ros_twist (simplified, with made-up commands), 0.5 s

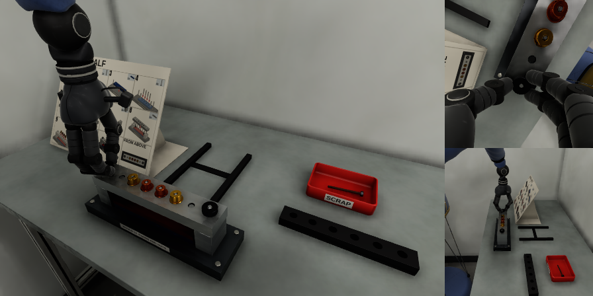R 583 6 125, 0 0 -100, -93 -37 0, 16, tips 0 -19 176, 15 19 178, -15 19 178. Base. Camera 319 -420 435, 74 40 -54, 47 -88 -1

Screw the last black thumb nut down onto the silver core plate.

twist: {linear: {x: 0.000, y: -0.003, z: 0.001}, angular: {x: 0.01, y: 0.00, z: -1.82}}
gripper: {position: 0.001}
thumb: {thumb_x: 0.000, thumb_y: 0.000, thumb_z: 0.000}
index: {index_x: 0.000, index_y: -0.003, index_z: 0.001}
middle: {middle_x: 0.000, middle_y: -0.002, middle_z: 0.001}
cmd_vel: {linear: {x: 0.000, y: 0.000}, angular: {z: 0.000}}
